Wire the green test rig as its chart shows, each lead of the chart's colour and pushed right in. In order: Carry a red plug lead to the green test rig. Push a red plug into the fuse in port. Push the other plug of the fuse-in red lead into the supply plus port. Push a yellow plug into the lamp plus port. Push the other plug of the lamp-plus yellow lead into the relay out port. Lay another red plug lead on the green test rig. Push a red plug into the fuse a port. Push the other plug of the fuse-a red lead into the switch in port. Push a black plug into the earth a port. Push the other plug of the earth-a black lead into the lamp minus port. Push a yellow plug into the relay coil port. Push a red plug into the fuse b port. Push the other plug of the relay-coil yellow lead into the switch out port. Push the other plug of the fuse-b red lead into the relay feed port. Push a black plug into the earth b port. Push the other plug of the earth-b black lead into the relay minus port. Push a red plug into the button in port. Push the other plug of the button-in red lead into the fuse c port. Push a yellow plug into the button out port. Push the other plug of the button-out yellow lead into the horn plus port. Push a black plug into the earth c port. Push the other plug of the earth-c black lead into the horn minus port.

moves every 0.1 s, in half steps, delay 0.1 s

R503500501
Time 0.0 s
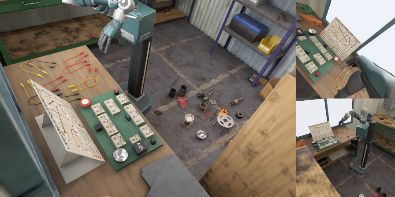C548 R476674498500600500436500423096t515488623i521606624m504606625r487607622l472604602e417636550

Rm500498500
Ri498500500m500481499r500489501l500498501
Ri496500500m500456485r500458494l502476507
Ri495500500m502446462r502437467l506446496
Rm502460457r503451448l507440468
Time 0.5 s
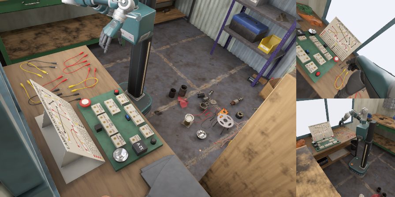C548 R476674498500600500436500423085t515488623i518605624m504571617r487576620l473588608e417636550

Ri498500500m502483470l505463455
Rl501490466
Rm500499494l500500486
Ri500499500m500500495r500500495l500501494
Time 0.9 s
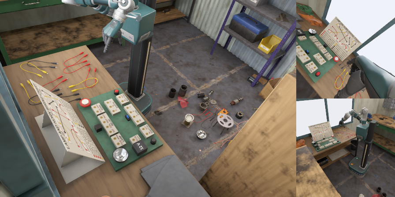C548 R476674498500600500436500423071t515488623i515605624m506543578r490540571l478538564e417636550

R498504505499496498500t500506501i500494501e491498510
R490512514501492496500t500511501i500489501
R476526527499486492500t500512501i500486501e447522531
R464542538499478485500t500513500i500486500
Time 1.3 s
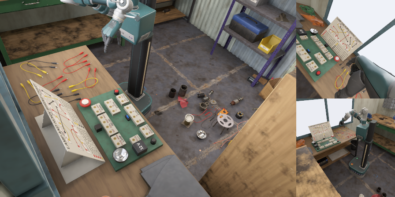C548 R475675500502600500439502420058t515496624i515596625m506543574r490540566l479539560e414637552

R454552545500470481500t500512500i500487500
R453558548501466478500t500513500i500487500
R451562548499466479500t500513500i500488500
R451564548499464479500t500511500i500488500
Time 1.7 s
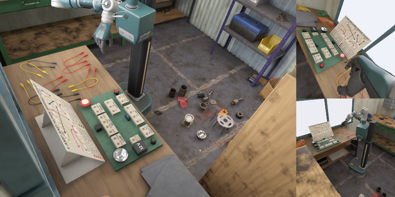C548 R466686509516599502458508410034t515512624i515578625m506543574r490540566l479539560e397650563

R453562548499464479500t500509500i500495500
R454558545501466478500t500509500i500496500
R454558545501466478500t500501499i500496499
R452560544501464478500t501514496i502481495m500500498r500501498l500500498
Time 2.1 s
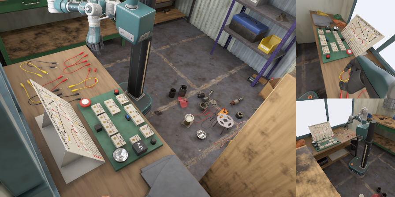C548 R456699519529595507483512402018t515524624i516570625m506543574r490540566l479539560e382670584

R450560547499464479500t500502500i500498500m500500501r500501500l501500500
R450558547499466479500t500510499i500494499m500501500r500500499l500500499
R451558548499466479500t502519494i502485494m500500497r500500497l500500498
R450562547499464479500t500500501i499500500m500500501r500499500l500500501
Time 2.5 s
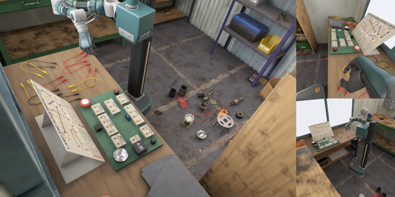C548 R446711529541590516510513401005t516532623i516560623m506544573r490540565l479539559e379685609

R450566547499464479500t499490502i498511503m500500502r500500502l500500501
R452566544502464480500r500500502
R454566545500464481500t499493501
R456564545499464479500e510518528
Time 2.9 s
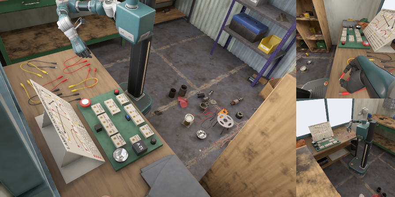C548 R436724539548583527536509407012t515528624i515566625m506544575r490540566l478539559e381692625

R458560544499466479500
R459554541500468481500
R467544534499472485500
R477530527501480491500
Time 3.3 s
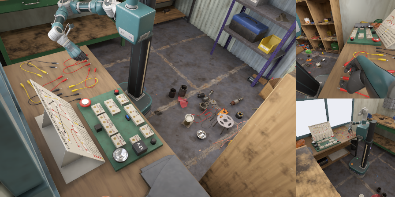C548 R427736548553576538557502418014t515526624i515566625m506544575r490540566l478539559e383696629

R488516515501488496500
R496506508
hold
hold
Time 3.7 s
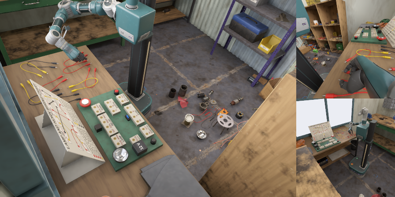C548 R424739551552574542563500422014t515526624i515566625m506544575r490540566l478539559e384698629

hold
hold
R504500499
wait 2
R504498501
R504502501
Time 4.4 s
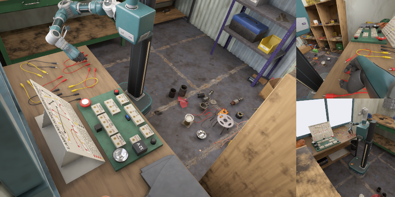C548 R424739551552574542563500422014t515526624i515566625m506544575r490540566l478539559e384698629

R503506501
R501510502
R501512502
R503512501
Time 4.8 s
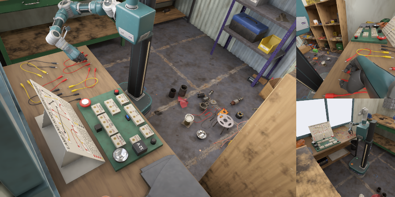C548 R424740551552574542563500422014t515526624i515566625m506544575r490540566l478539559e384698629

R502512499
R502512499
R502512499
R502510499
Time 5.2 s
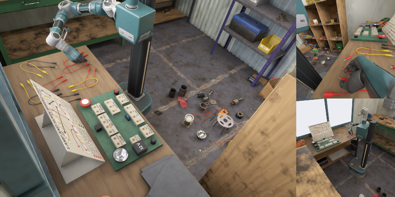C548 R424743551552574542563500422014t515526624i515566625m506544575r490540566l478539559e384700628

R499510498
R500510500
R502512499
R503512501
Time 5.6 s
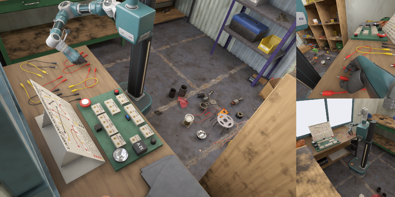C548 R424745551552574542563500422014t515526624i515566625m506544575r490540566l478539559e384700628

R502510499
R501508502
hold
R501502502
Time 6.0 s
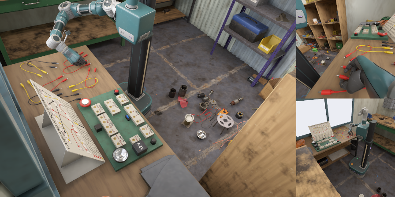C548 R424747551552574542563500422014t515526624i515566625m506544575r490540566l478539559e384701628

R502498499
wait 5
R503500501
hold
R502502499
hold
R503502501
R503500501
Rt499500501
hold
hold
hold
hold
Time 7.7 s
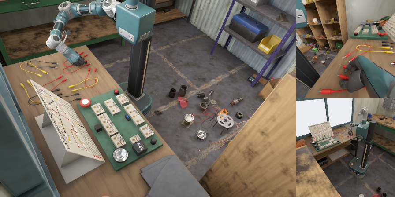C548 R423747551552574542563500422013t516527625i515567625m506544575r490540566l478539559e384701628

R503500501t499505499i500497500
Rt499506499i500496500
Ri500496500
Rt499504500i500496500
Rt500503500i501496500
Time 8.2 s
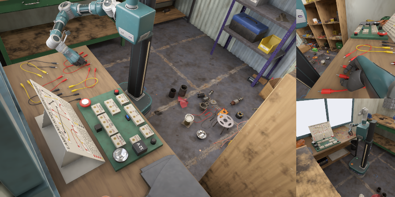C548 R423747551552574542563500422006t515532624i515563625m506544574r490540566l478539559e384701628

Rt500503500i501496500
Rt499504500i500496500
Rt499504500i500496500
Rt499502500
